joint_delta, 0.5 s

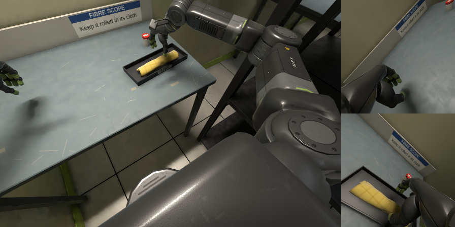R joints 81 56 -74 87 67 -60 25, 603 -324 911, 0 0 -100, 99 14 0, 64, tips 15 7 124, 23 86 125, 6 86 125, -10 40 66, -22 39 59. L joints 80 41 -66 79 65 -66 18, 639 227 933, 0 0 -100, -95 30 0, 26, tips 15 -26 124, 21 -67 125, 4 -67 125, -12 -67 122, -27 -69 109. Torso joints 251. Base. Camera 90 -39 1323, 40 -30 -86, -54 -84 4

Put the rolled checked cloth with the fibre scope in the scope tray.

R537589538652530411548501t500500499i500500500m500500500r500500500l500500500 L500499500498500500499499t500500500i500500500m500500500r500500500l500499500 B500500500
